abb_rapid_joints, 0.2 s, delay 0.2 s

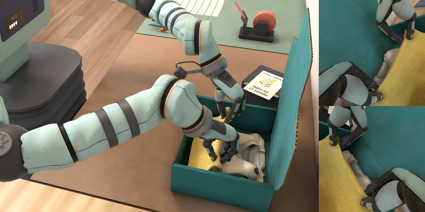R joints 60 43 -44 85 68 -72 47, 632 -159 80, 5 2 -100, 94 34 5, 3, tips 14 29 104, 19 45 105, 5 44 106. L joints 72 19 -51 70 57 -78 61, 632 -24 81, 5 -1 -100, -94 34 -5, 1, tips 14 -29 105, 16 -45 106, 2 -40 105. Torso joints 226. Base. Camera 657 -693 642, -22 74 -63, 96 28 0
T_ROB_R: MoveAbsJ [59.7,43.4,-43.7,85.1,67.8,-72.1,46.6], vmax, fine, tool0;
T_ROB_R: g_MoveTo 2.8;
T_ROB_R: Set_thumb [14.5,28.8,104.2];
T_ROB_R: Set_index [19.3,44.7,105.4];
T_ROB_R: Set_middle [5.2,43.8,106.5];
T_ROB_L: MoveAbsJ [71.5,18.7,-50.6,70.0,56.6,-77.7,61.1], vmax, fine, tool0;
T_ROB_L: g_MoveTo 1.2;
T_ROB_L: Set_thumb [14.0,-28.8,104.7];
T_ROB_L: Set_index [16.5,-44.7,106.1];
T_ROB_L: Set_middle [1.6,-40.4,105.4];
Set_torso [226.0];
Set_base [0.0,0.0,0.0];

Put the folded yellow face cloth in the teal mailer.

T_ROB_R: MoveAbsJ [59.4,41.2,-43.9,80.3,64.6,-67.0,42.7], vmax, fine, tool0;
T_ROB_R: g_MoveTo 0.0;
T_ROB_R: Set_thumb [14.9,46.0,98.0];
T_ROB_R: Set_index [16.8,33.5,100.3];
T_ROB_R: Set_middle [4.4,34.7,101.8];
T_ROB_L: MoveAbsJ [71.4,17.3,-51.2,64.6,53.3,-70.9,57.4], vmax, fine, tool0;
T_ROB_L: g_MoveTo 0.0;
T_ROB_L: Set_thumb [15.0,-48.1,97.9];
T_ROB_L: Set_index [16.4,-29.1,99.9];
T_ROB_L: Set_middle [3.9,-34.3,101.5];
Set_base [0.1,0.2,0.0];
